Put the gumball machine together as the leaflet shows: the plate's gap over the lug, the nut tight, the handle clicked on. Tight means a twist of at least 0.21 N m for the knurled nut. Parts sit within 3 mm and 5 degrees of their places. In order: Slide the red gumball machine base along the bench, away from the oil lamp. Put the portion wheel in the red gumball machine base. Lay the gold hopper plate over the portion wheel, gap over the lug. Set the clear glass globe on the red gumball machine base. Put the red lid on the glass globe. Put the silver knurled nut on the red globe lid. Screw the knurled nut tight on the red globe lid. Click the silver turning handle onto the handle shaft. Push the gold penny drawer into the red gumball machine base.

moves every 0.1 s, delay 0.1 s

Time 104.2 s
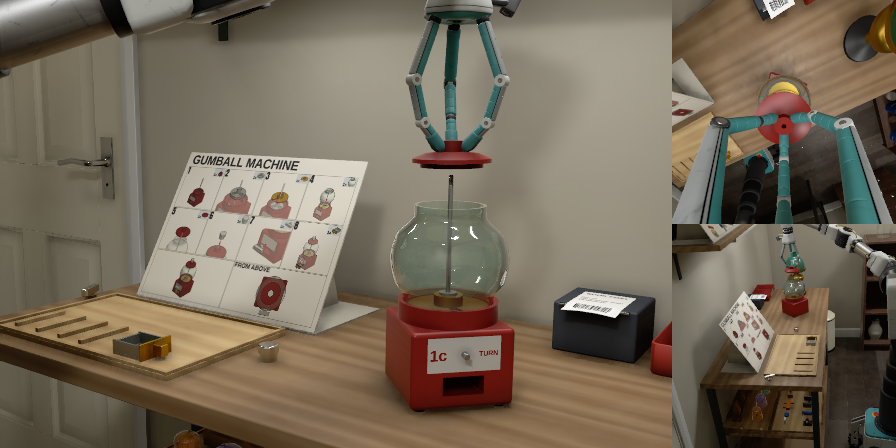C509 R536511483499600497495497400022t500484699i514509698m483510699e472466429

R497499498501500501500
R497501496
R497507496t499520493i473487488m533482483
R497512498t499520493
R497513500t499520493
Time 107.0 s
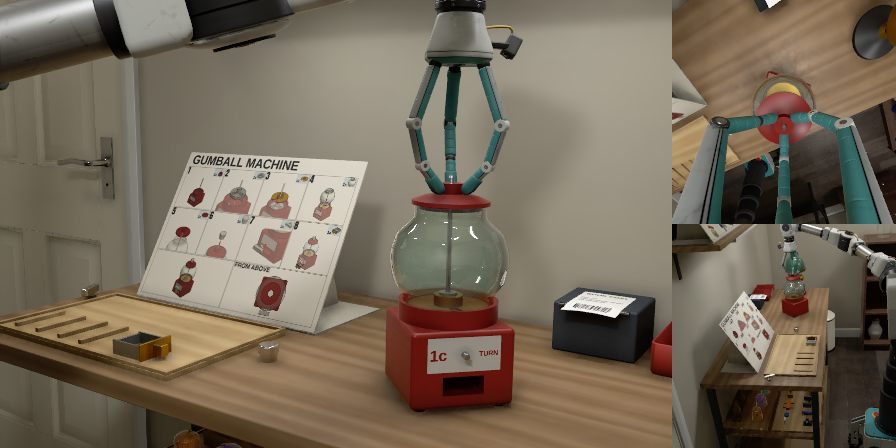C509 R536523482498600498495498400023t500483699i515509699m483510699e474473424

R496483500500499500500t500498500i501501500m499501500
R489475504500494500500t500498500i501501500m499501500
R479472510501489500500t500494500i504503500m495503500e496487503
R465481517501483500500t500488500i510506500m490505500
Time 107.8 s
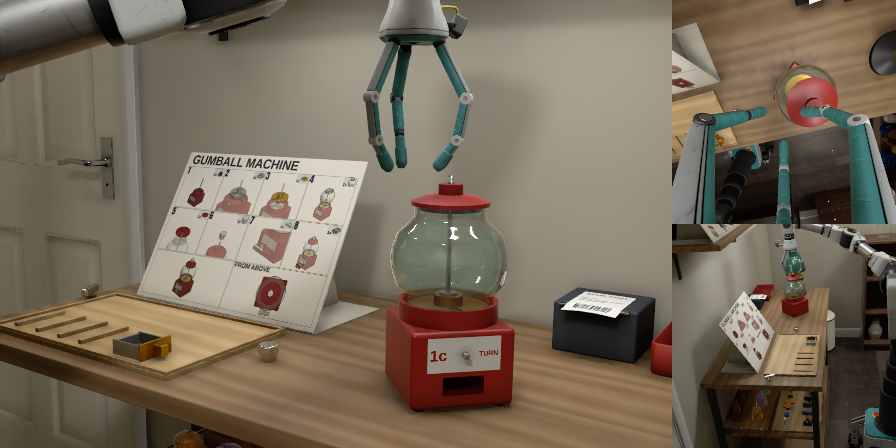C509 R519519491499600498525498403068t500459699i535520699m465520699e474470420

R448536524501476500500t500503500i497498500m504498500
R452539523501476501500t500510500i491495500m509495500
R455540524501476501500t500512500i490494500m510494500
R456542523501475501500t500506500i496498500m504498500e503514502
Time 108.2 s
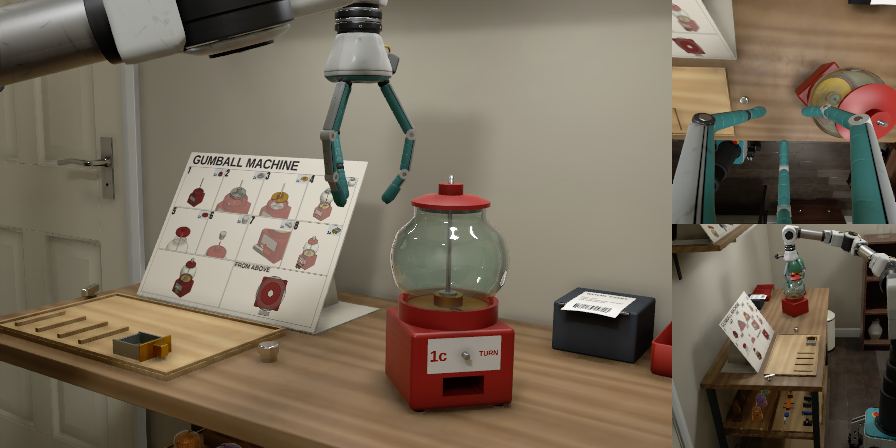C509 R504532499500600499550499413053t500467699i529517699m471517699e475476418

R456544520501475501500t500506499i492495499m509495498
R457547518501475500500t500501500i499499500m502499500
R459550517501476500500
R461552516501476500500t500509499i490494498m510494498
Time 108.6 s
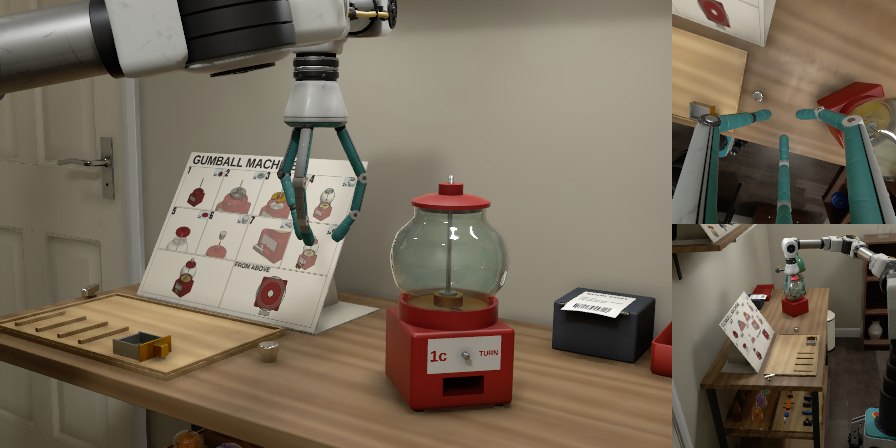C509 R493545505501600499569499428043t500471699i524514699m476514699e476479419

R462552515501476500500t500501501i499500501m500500501
R466551513501477500500t500505499i494497499m507496499
R471548511501478500500t500496501i505503502m494503502
R479538509501483500500
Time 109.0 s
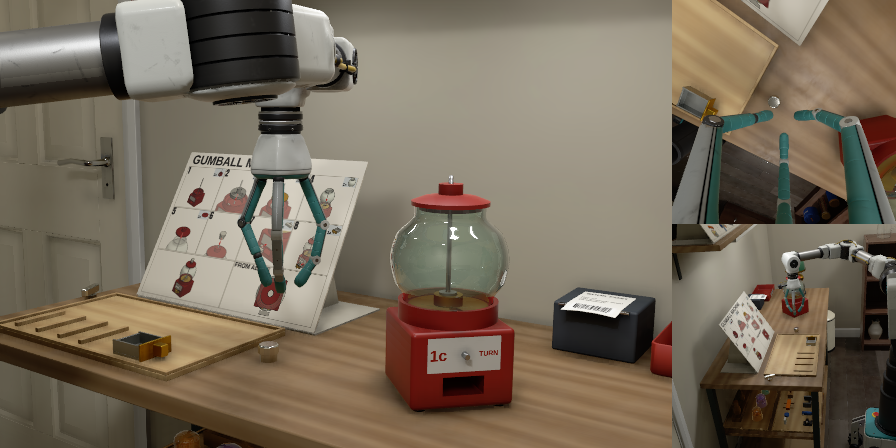C509 R481564511501600500587499451034t500475699i520512698m481511699e477487423

R485527506501488500500m495503501
R491514503500493500500
hold
hold
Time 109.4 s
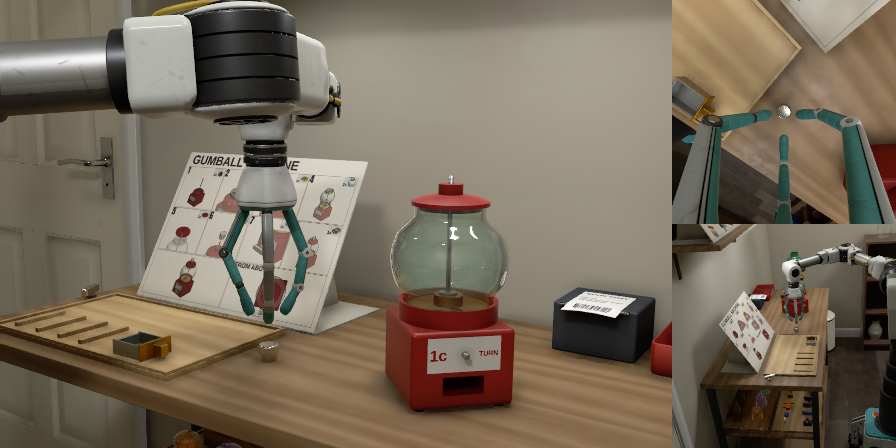C509 R477571513501600500592499461042t500473700i524514700m476514700e477490424

R498499500
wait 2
R499503501
R499509501
R499522500e501508500
R499532500e501512501
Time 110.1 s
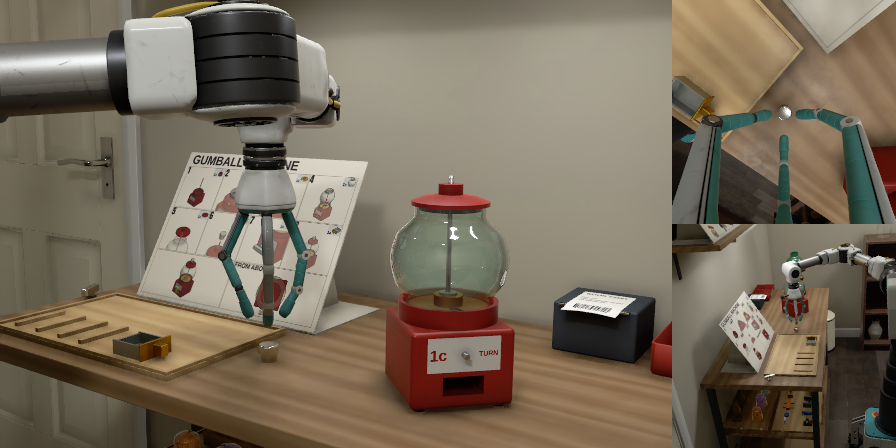C509 R477572513501600500592499462042t500473700i524514700m476514700e477490425

R499534500e501513502
R499529500t500503500i497498500m503498500e500512502
R498518500501500500500t500508500i492495500m508495500e500508500
R498510500t500512500i489494500m511494500
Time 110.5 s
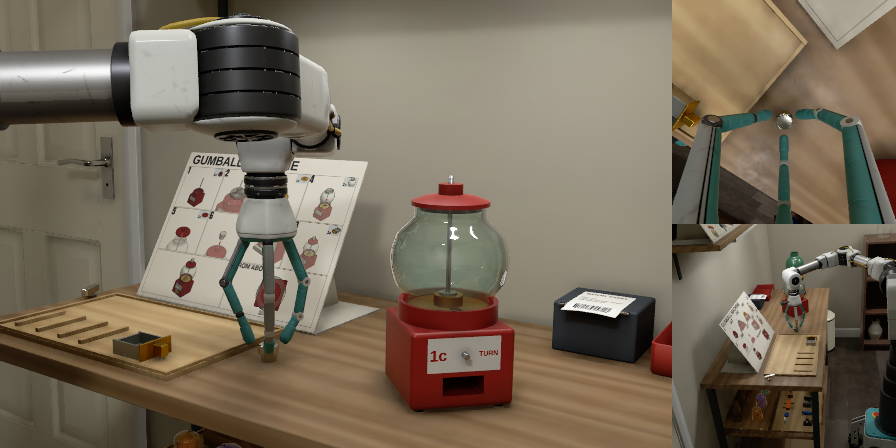C509 R477582513501600500592499462041t500473700i523513700m476514700e477493426

Rt500502500i497498499m504498499
Rt500505498i492496497m508496497
Rt500509496i487493494m513492494
Rt500511496i485491494m515491494
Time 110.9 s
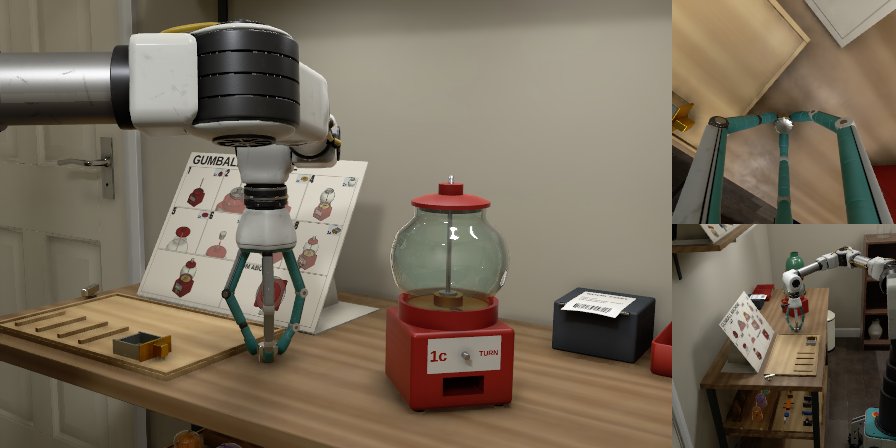C509 R477585513501600501592500462026t500480699i517510699m483510699e477494426

R499495500
R499490500t500510497i485491495m515492495
R498481500
R498474500t500511497m516491495
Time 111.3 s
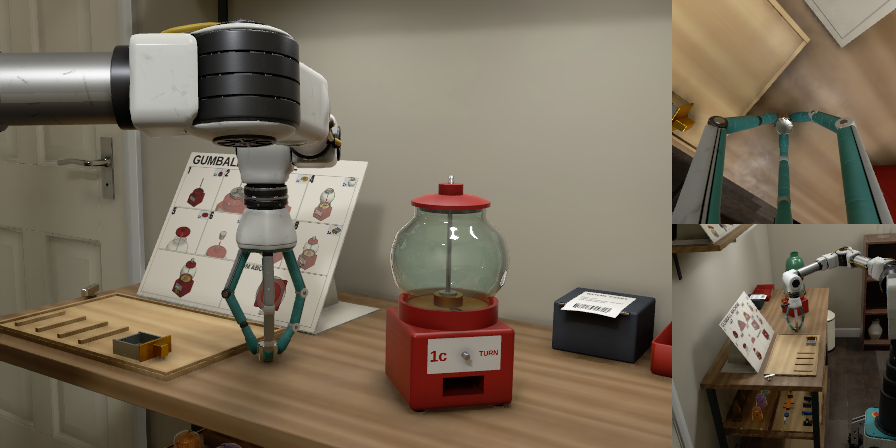C509 R477585513501600501592500462024t500482698i516509699m484509699e477494426

R498474501i484491494m516491494
R499480501
R499488500
hold
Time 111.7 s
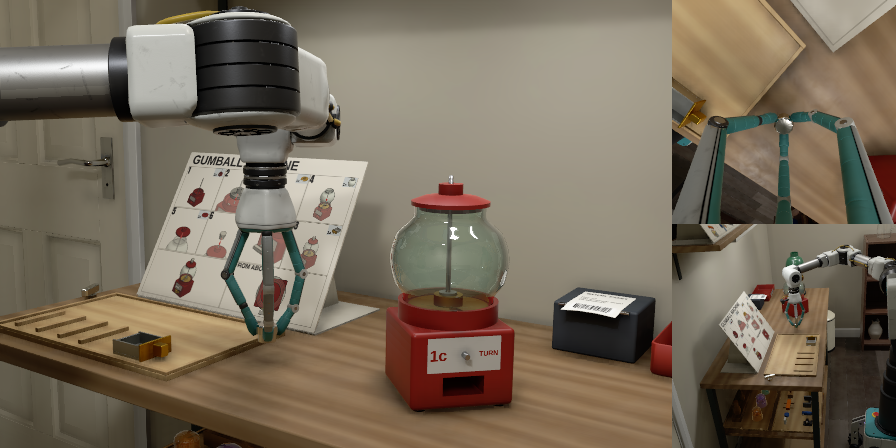C509 R477577513501600501592500462023t500482698i516509699m484509699e477492425

hold
R498498500
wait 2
R502493498500499500500
R507487496500497500500
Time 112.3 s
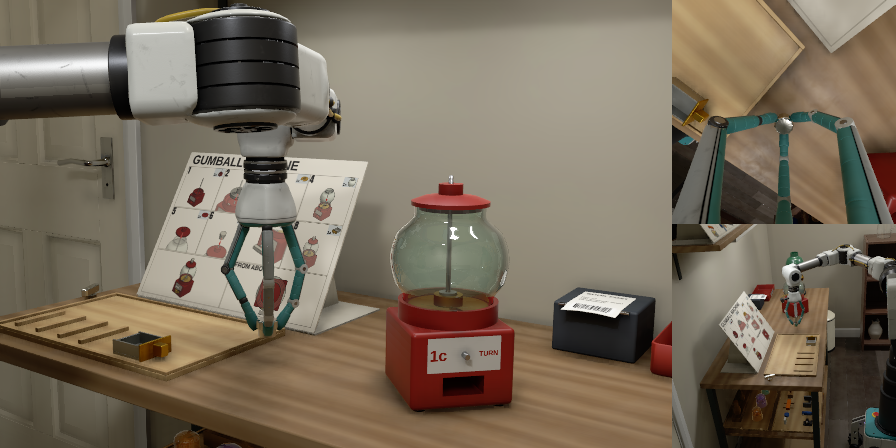C509 R477576514501600501592500462023t500482698i516509699m484509699e477491425

R516475491500493500500
R524465487500490500500
R531456483500487500500
R536450480499485500500
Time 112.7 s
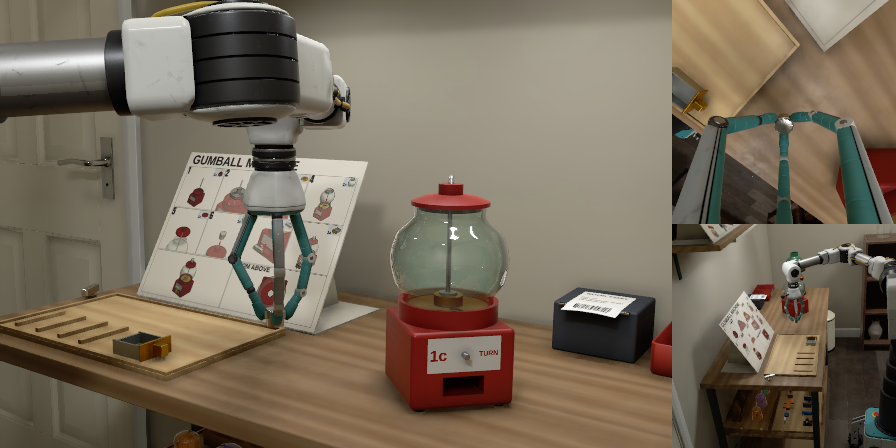C509 R483569511500600501595500469023t500482698i516509699m484509699e477488421

R538447478499484500500e497483483
R541444477499484500500
R541444477500484499500
R540446477500484499500
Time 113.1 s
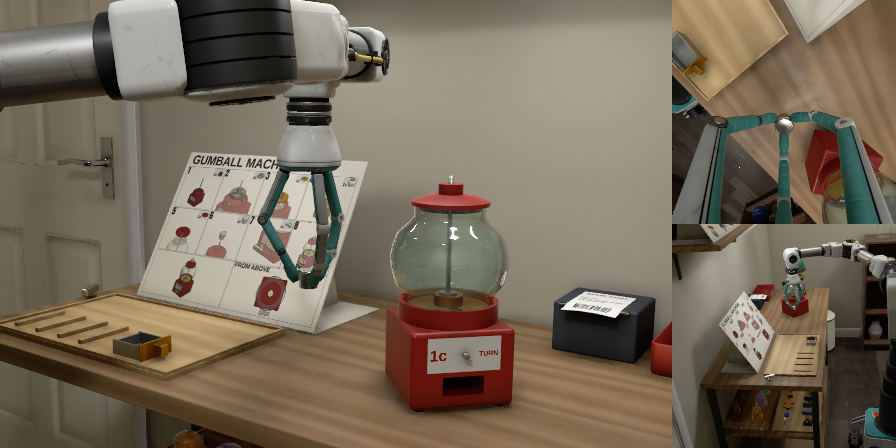C509 R494554505500600501599500484023t500482698i516509699m484509699e476484417

R540448477499484499500
R540449477499484500500
R539448478499484500500
R540449479499484500500
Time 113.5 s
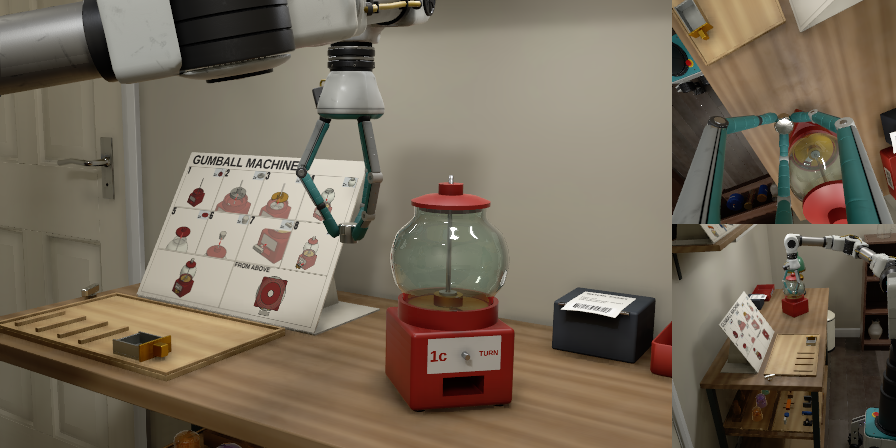C509 R507538497500600501600500501023t500482698i516509699m484509699e475479414

R541450479499483499500
R543452479500484499500
R545459480500484499500
R544468481500486499500
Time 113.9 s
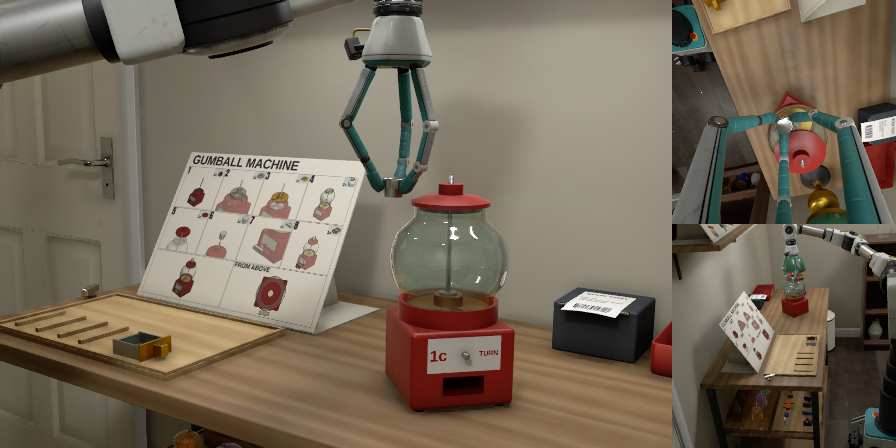C509 R521522491500600500598500520023t500482698i516509699m484509699e474474417

R536481484499488499500
R525491488499492499500
R513497492
hold
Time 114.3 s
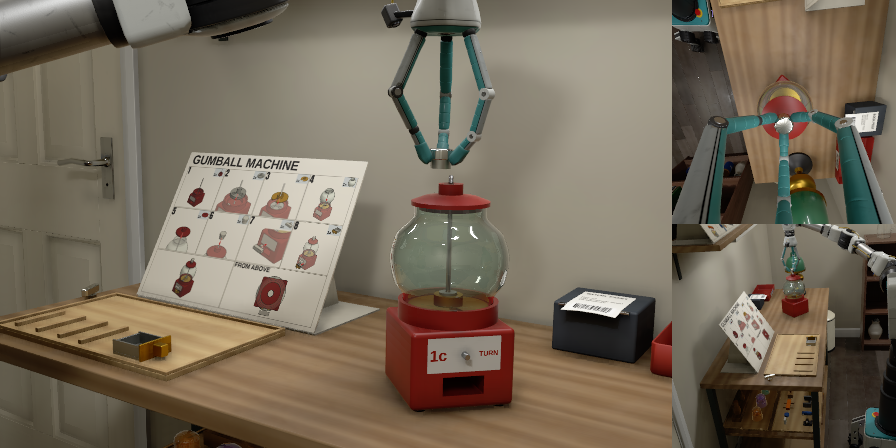C509 R534514485499600500594501533023t500482698i516509699m484509699e473470424

R500498499
hold
R498498500500500499500
hold
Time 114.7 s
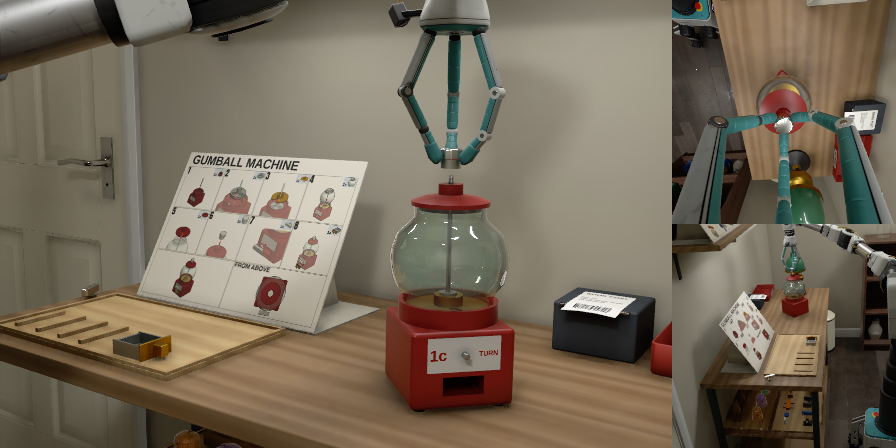C509 R536514484500600500594500535023t500482698i516509699m484509699e473469425

hold
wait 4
R498500499
R498501498
R498504498
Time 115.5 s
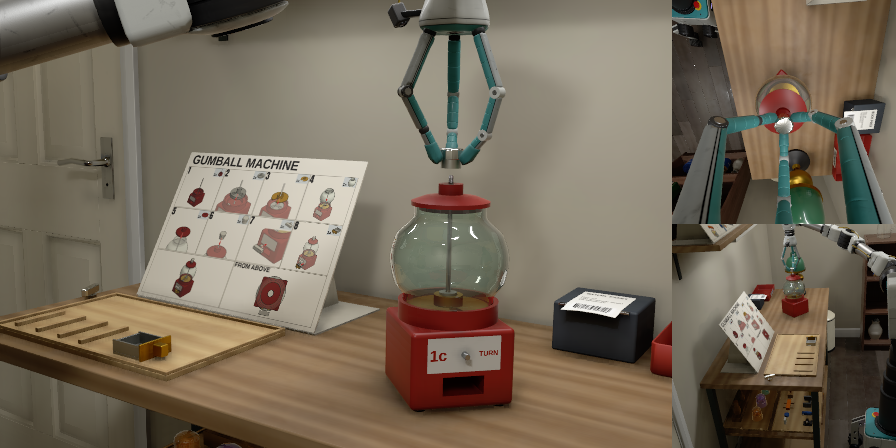C509 R536514484500600500594500535023t500482698i516509699m484509699e473469424

R498505499
R498506500
R498506500
hold
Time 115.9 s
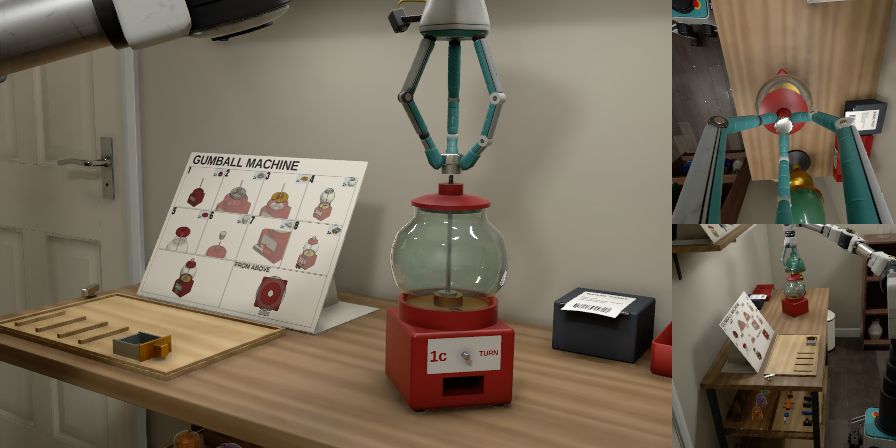C509 R536516484500600500594500534023t500482698i516509699m484509699e474470423

hold
hold
hold
R498499500500522500500
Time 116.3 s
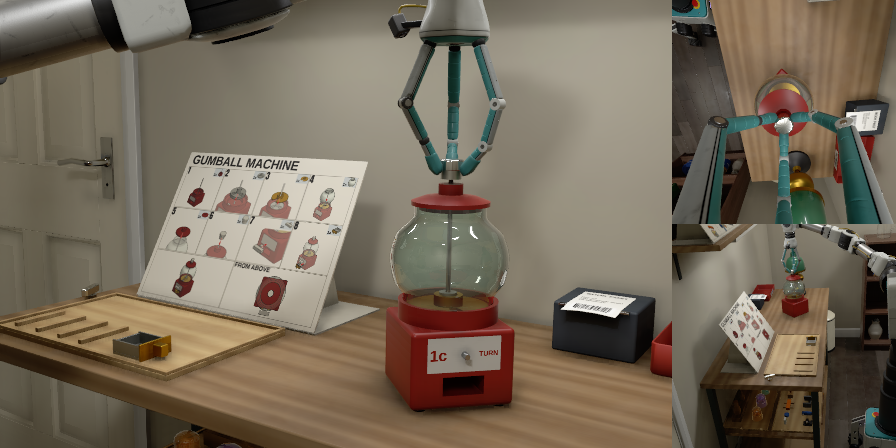C509 R536517484500600500594500534023t500482698i516509699m484509699e474471423

R498499500500545500500
R498499500500564500500
R498498500500571500500
R498498500500573499500e499498503
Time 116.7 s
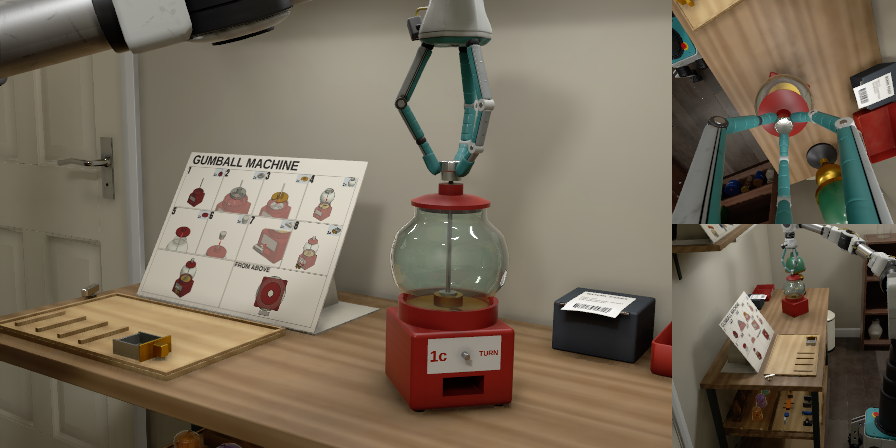C509 R536518483500600500599500489023t500482698i516509699m484509699e474471423

R498497500500574499500
R498497500500574499500
R498498501500573500500
R498498501501573500500
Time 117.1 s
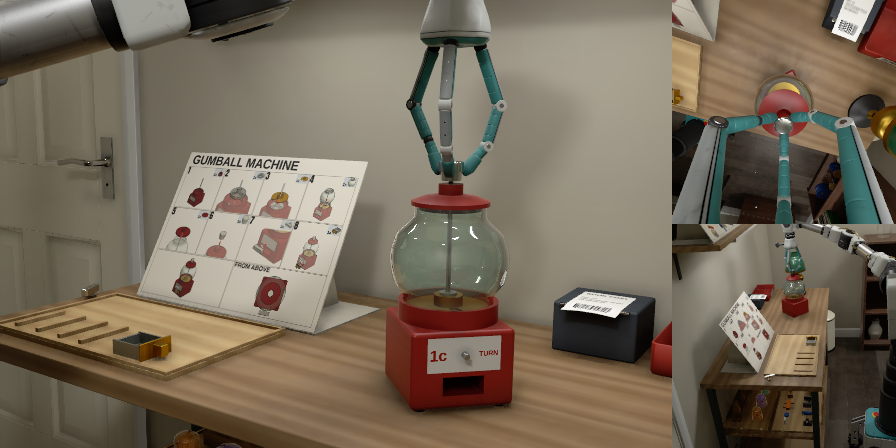C509 R536518483500600499560499420023t500482698i515509699m484509699e474471423

R498498501500573500500
R498498501500574499500
R498498501500574499500t500509498i483492494m517490494
R498497500500574499500
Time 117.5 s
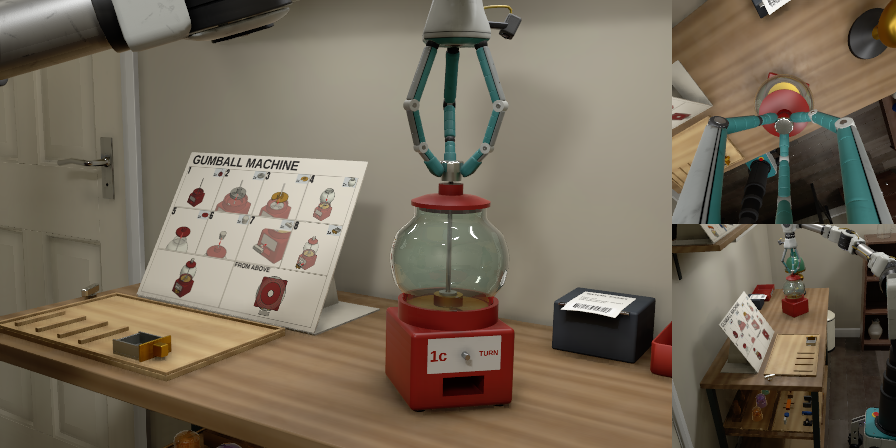C509 R535518482500600499483499402023t500482698i515509699m484510699e474471423

R498497500500574500500
R498497500500574500500
R498497500500574500500e500498505
R498497500500573499500
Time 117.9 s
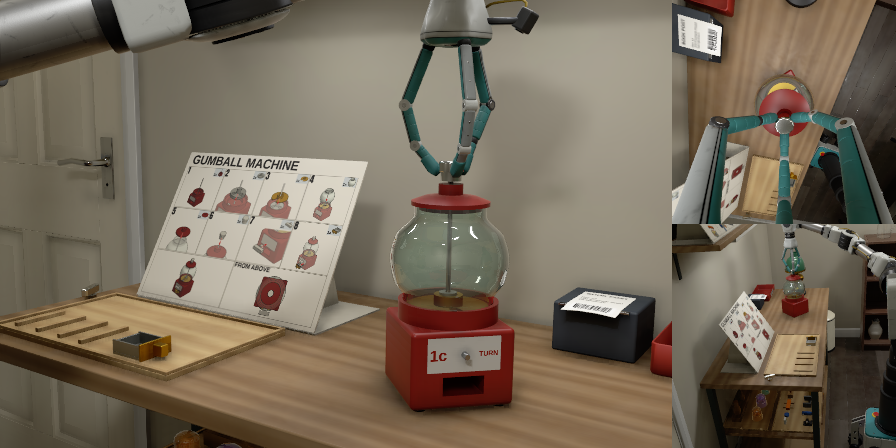C509 R535518483499600499411499454023t500482699i516510699m484510699e474471423

R497497500500573499500
R498497500500574500500
R498497500500574500500
R498497500500574500500
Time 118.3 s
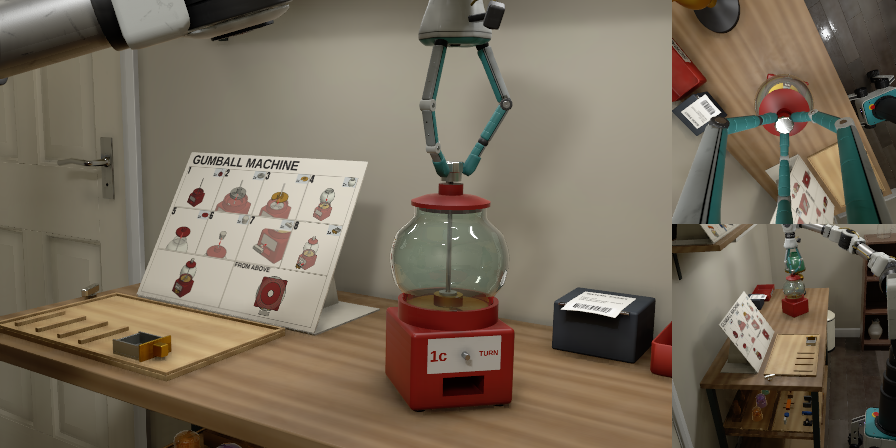C509 R534518483499600500403500524023t500482699i516509699m485510699e474470423

R498497501500574500500
R498498501500574500500i482492493m515490494
R498498501500574500500
R497498501500573500500e499497503
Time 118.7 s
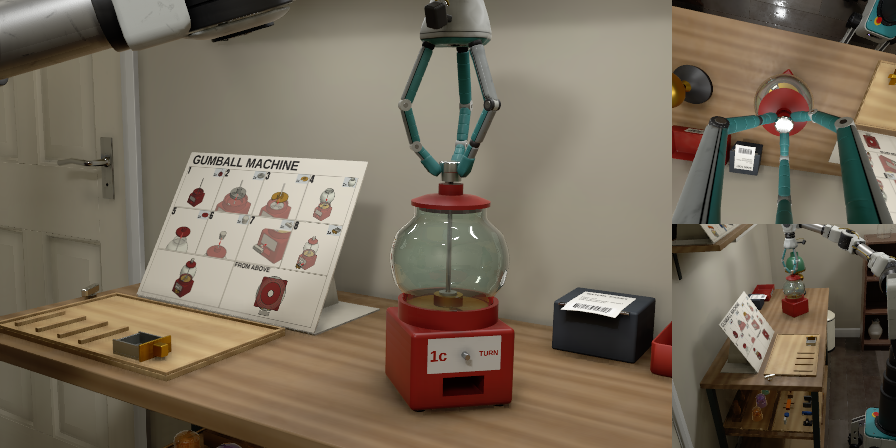C509 R535518484499600500451499587023t500482699i516508699m485509699e474471423

R497497500500573499500
R498497500500573499500
R498497500500570500500
R498497500500551500500
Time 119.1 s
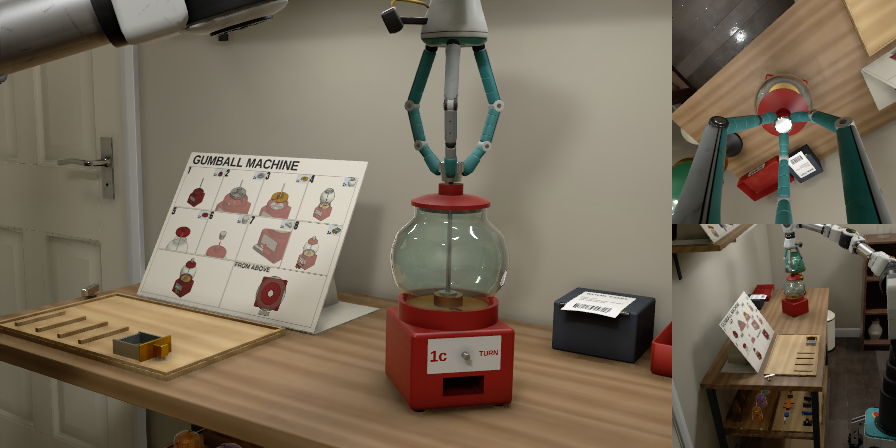C509 R536518484500600500538500592023t500481699i516508699m485509699e473469423

R498497500500529500500t500511497i482494494m515491494
hold
hold
hold
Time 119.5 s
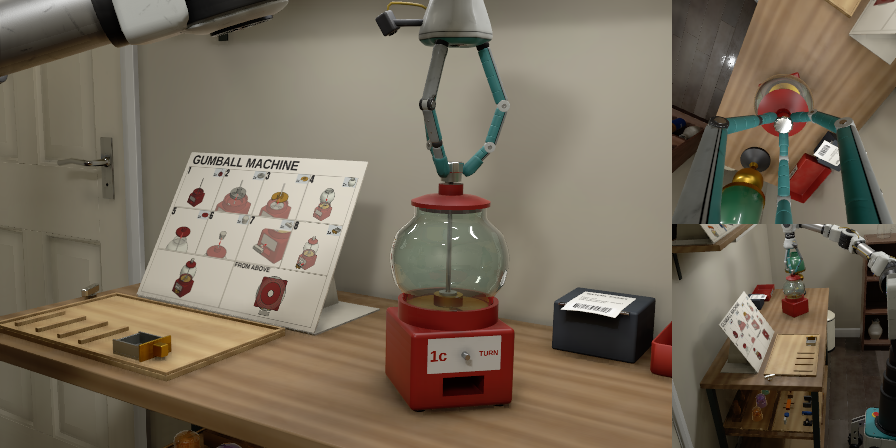C509 R536518484500600500560500580023t500481699i515509699m484508699e473469423

hold
R498499500500495500500t500506498i491497497m508495497
R498500500500486500500t500500499i500500501m500500501
R498501500500465500500t500499500i501500500m499501500
R498501500500445500500t500499500i502501500m499501500
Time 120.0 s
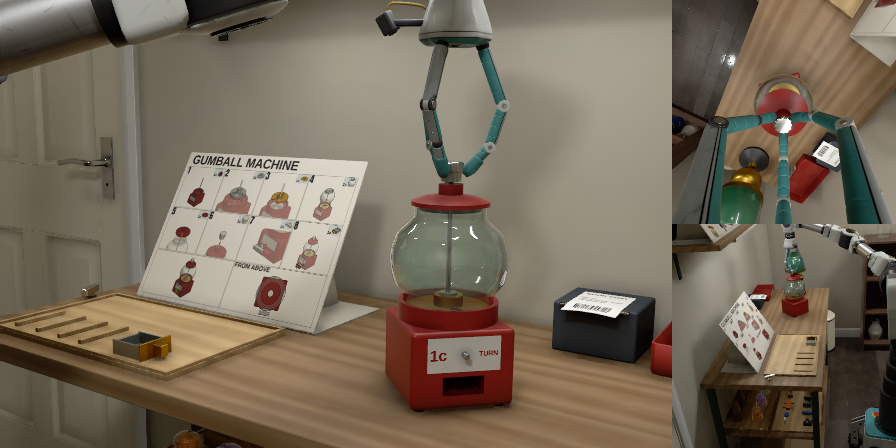C509 R536518484500600500554500584026t500480699i516509699m483508700e473469423

R499500499500430500500t500498500i502501499m499502499
R498499499500423500500t500498500i502501500m498502500
R498499499500421500500t500494500i505502500m495503500
R497499499500421500500t500496500i504502500m495503500
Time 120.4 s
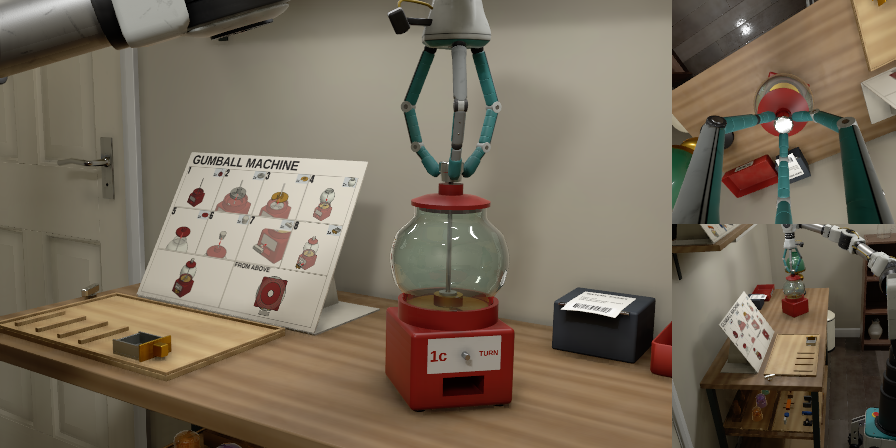C509 R535518484500600500482500598031t500477699i518511699m481510699e474470423

R497499500500421500500i504502500
R498499500500421500500
R498499500500420500500
R498499500500420500500
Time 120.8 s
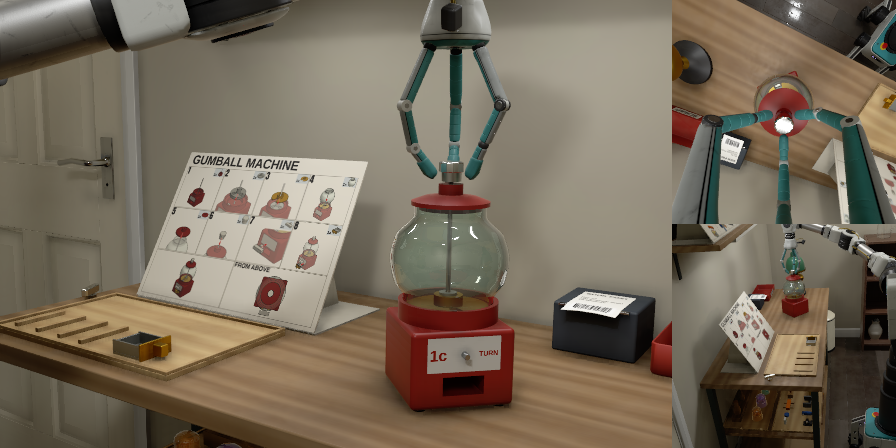C509 R534519484499600500413500549040t500474699i523513699m477513699e474471423

R498498500500420500500
R498498500500421500500e500500504
R498498500500421500500
R498499500500421500500
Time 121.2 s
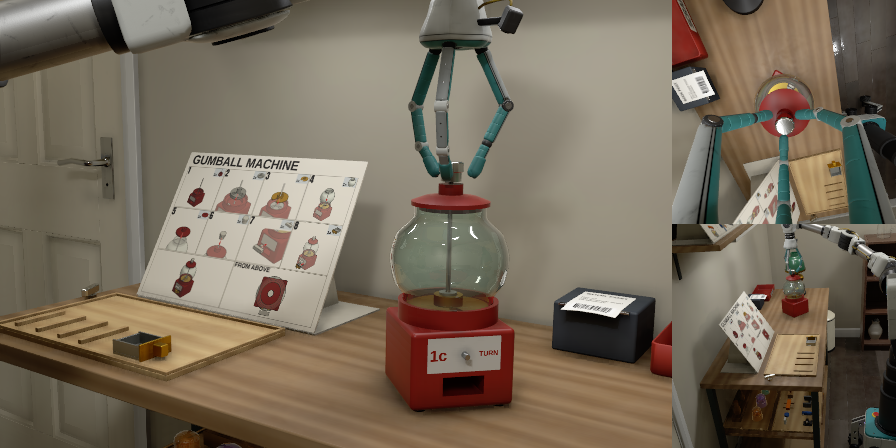C509 R534519483499600499403499474040t500474699i523513699m477513699e474471423

R497498500501420500500
R497499500500420500500
R498498500500420500500
R498498500500421500500
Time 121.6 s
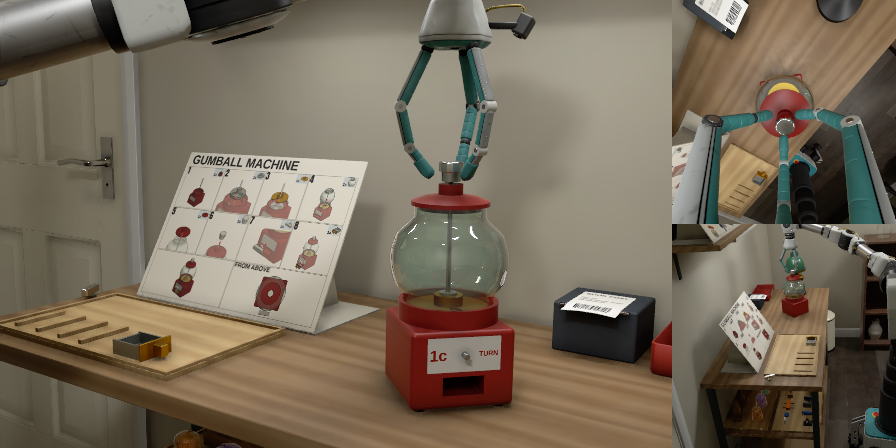C509 R535519483500600499459499409040t500474699i523513699m477513699e474471423

R498498500500421500500
R497499499500421500500e501501502
R497499499500421500500
R498498499500421500500
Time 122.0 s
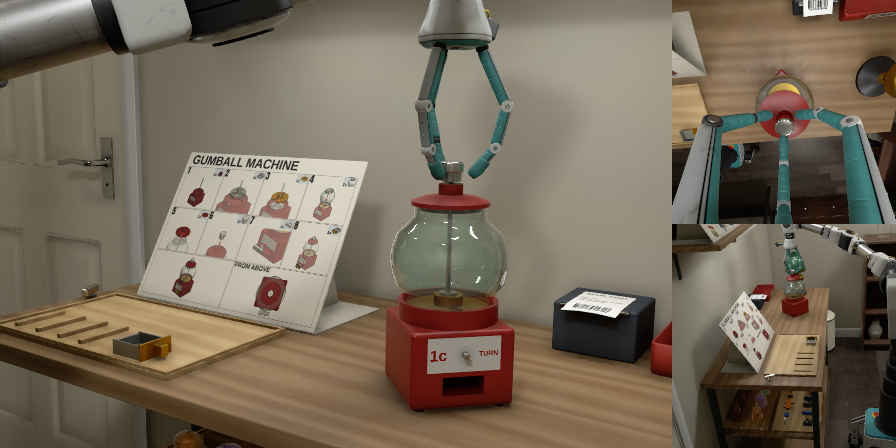C509 R536519483500600499544499410040t500474699i523513699m477513699e474472423

R498498499500421501500
R499498499500420501500t500502500i498500500m502499500
R498499500500420501500t500507500i494497500m507496500
R498499500500424500500t500503500i499500500m501500500
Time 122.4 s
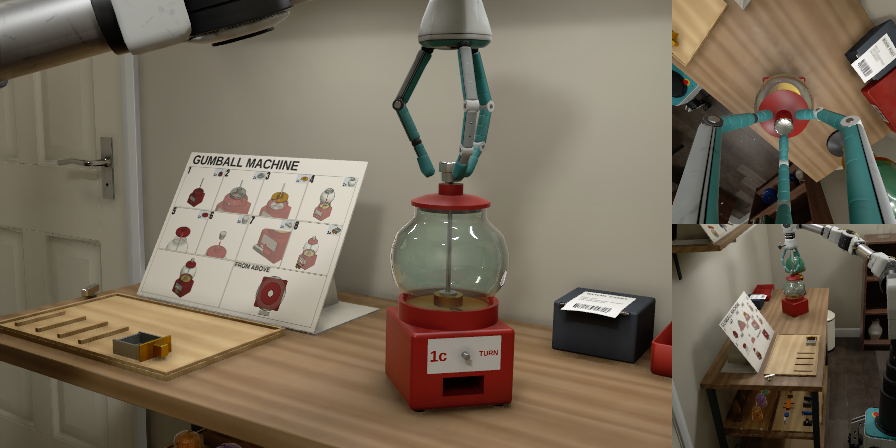C509 R536518483500600500597500476040t500474699i523513699m477513699e474472423

R498499500500445500500t500504499i494497499m506497499
R498499500500469500500t500501500i499499500m501500500
Rt500504501i497498501m503498501
Rt500503501i498498501m503498501
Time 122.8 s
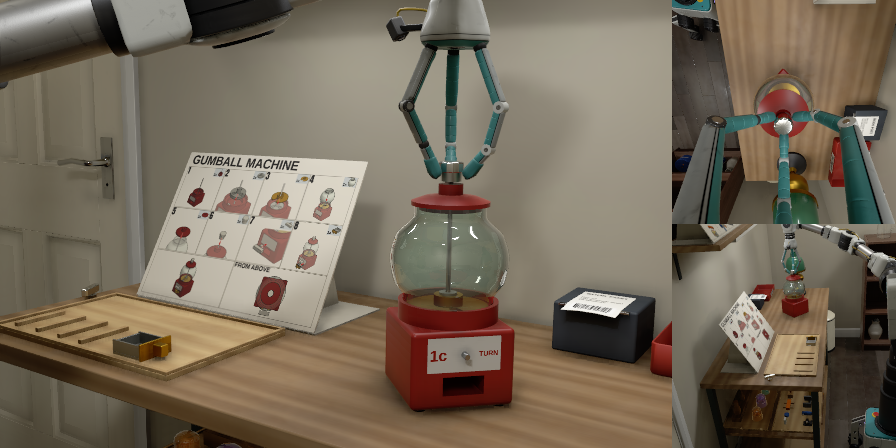C509 R536519484500600500590500543028t500479699i517510698m483510699e474472423

R498498500t500498500i497498500m504498500
Rt500503499
R498498500500512500500t500508498i493496498m508495497e499498503
R498498500500534500500t500513496i487493495m514492494
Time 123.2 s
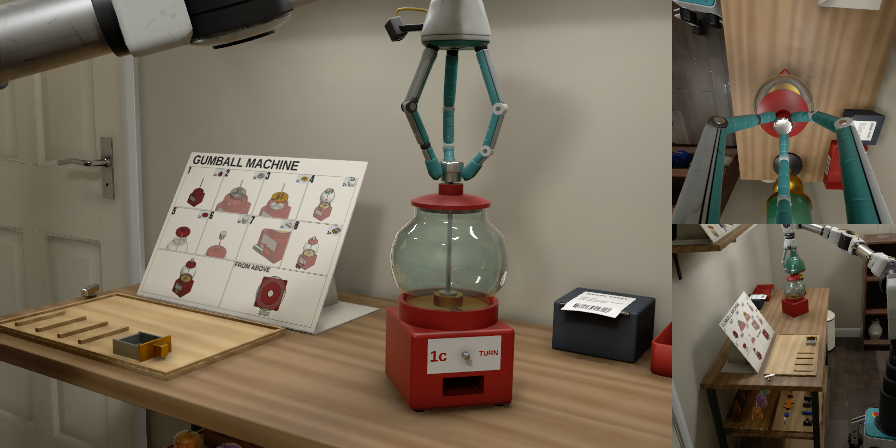C509 R536519484500600500589500545026t500479699i516509699m484509700e474472423

R498498500500556499500t500514496i485492494m516491494
R498497500500569499500t500512496
R498496500500574499500t500512496i485493494m514490494
R498496500500575499500t500513496i484493494m515489494
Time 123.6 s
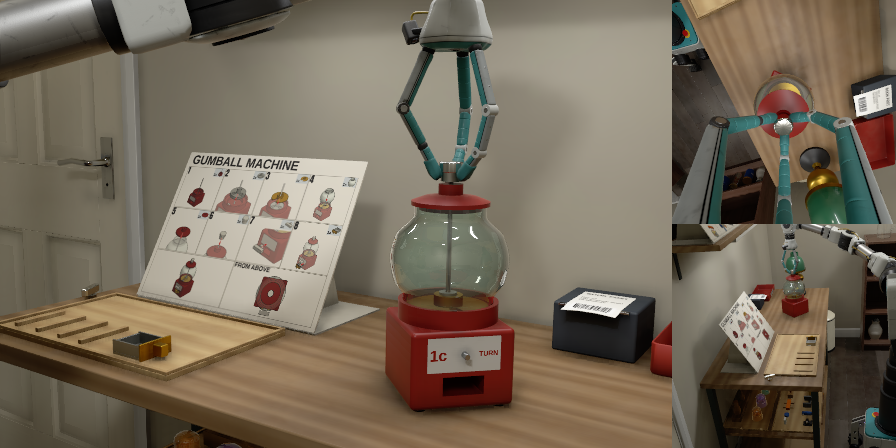C509 R536519483500600499600500499021t500482699i515507699m486509699e474471423

R498496500500575499500
R497496499500575499500
R497496499500575499500
R497496499500575499500
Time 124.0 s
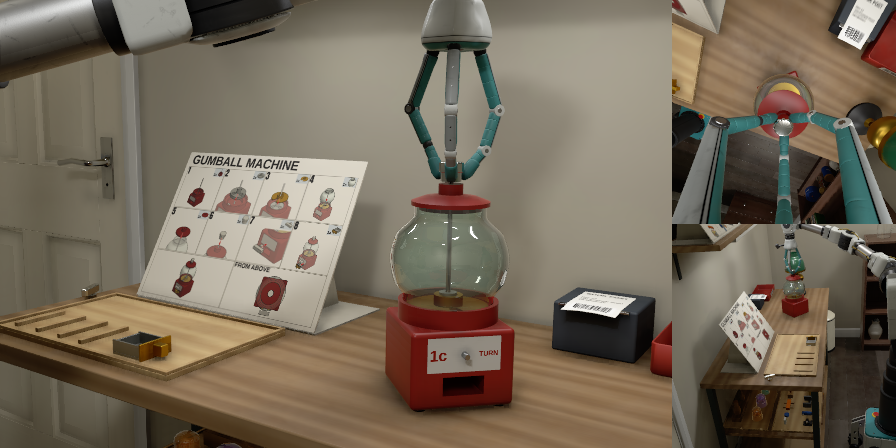C509 R536519483500600499567499426020t500483699i514508699m485509699e474472423

R497496499500575499500t500508498i490495497m511493496e499499501
R497496499500576499500e499497502
R497496499500576500500
R498496500500576500500i489495496
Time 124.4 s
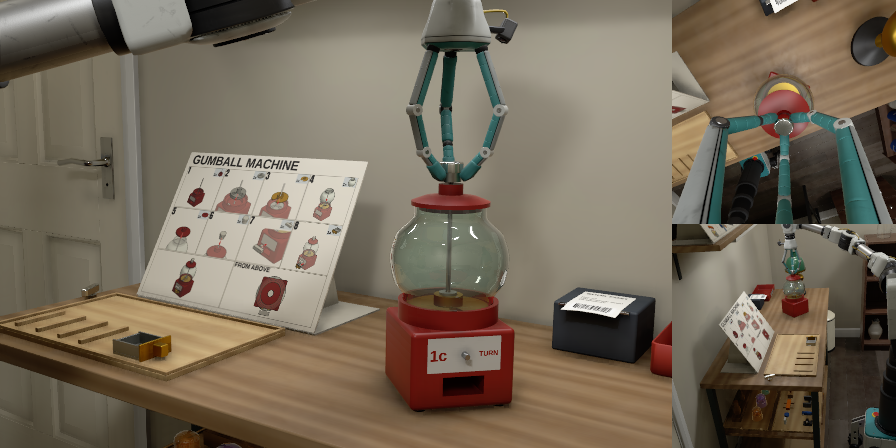C509 R535519482500600499490499401021t500483699i514508699m486509699e474471422

R498496500500575500500
R497496500500575499500
R497496500500575499500
R497496500500575499500
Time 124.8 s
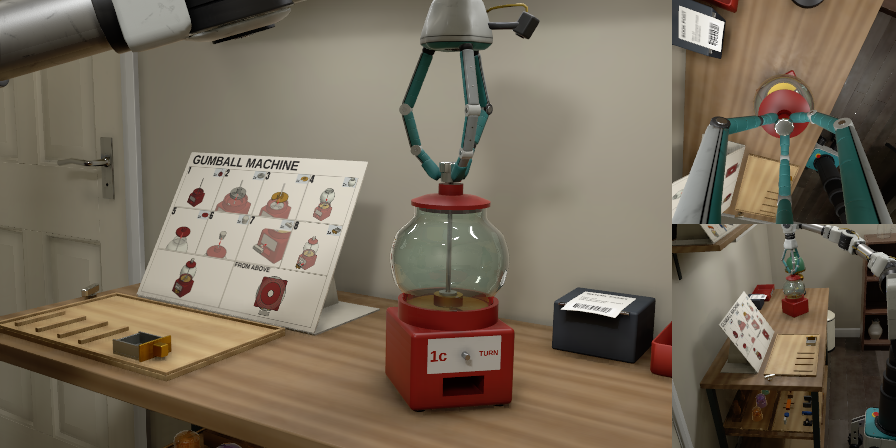C509 R535519483500600499414499450021t500483699i515509699m486510699e474471422

R498496501500575500500
R498496501500575500500t500509497i486494495m512490495
R498496501500575500500t500510497i484493494m514488494
R497496501500575500500t500512496i482492493m515487493e499497505
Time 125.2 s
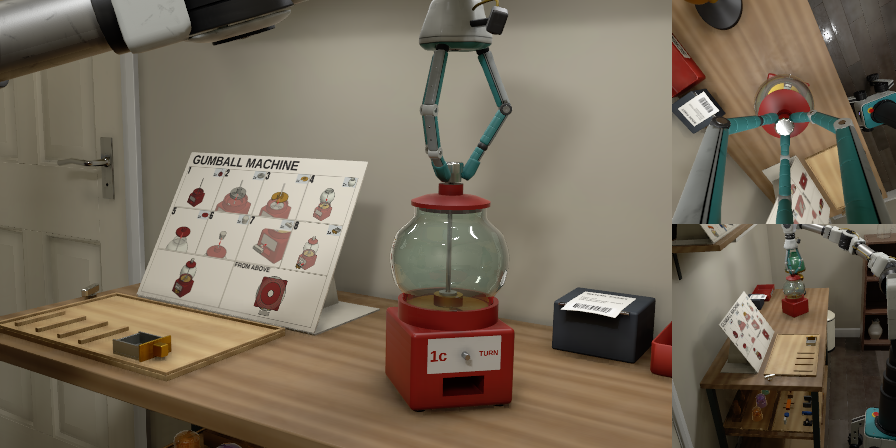C509 R534519483499600500405500530021t500483699i515509699m486510699e474471422

R497496501500576500500
R497495500500576500500i482493493
R497495500500576500500
R498495500500575500500
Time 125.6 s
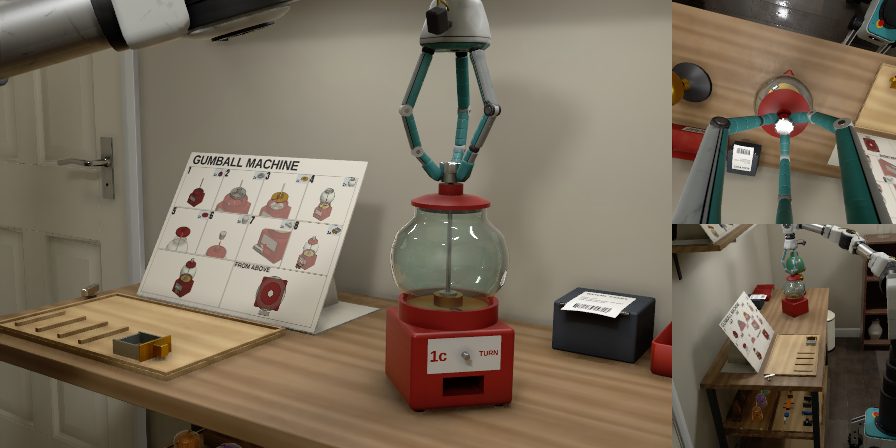C509 R535519484499600500449500586020t500483699i514508699m487509699e474470422

R498495500500575499500
R498495500500575499500
R498495500500563499500
R498495500500541500500
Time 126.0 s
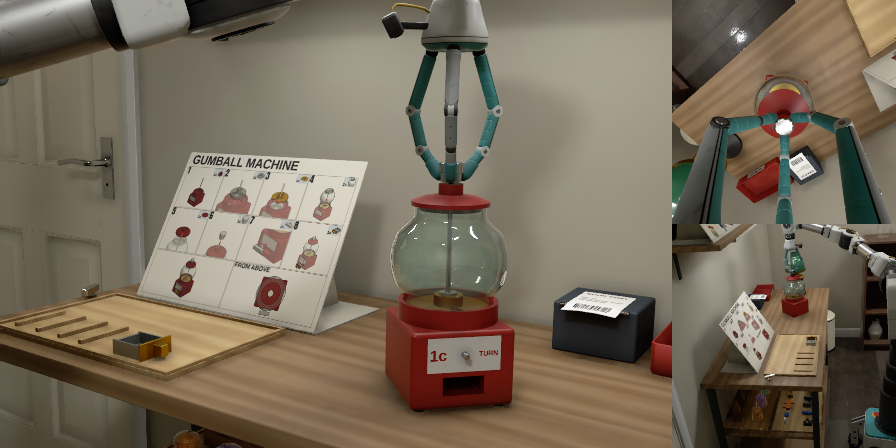C509 R535519484500600500529500596020t500483699i514509699m487509699e474470422

hold
hold
hold
Rm514489494
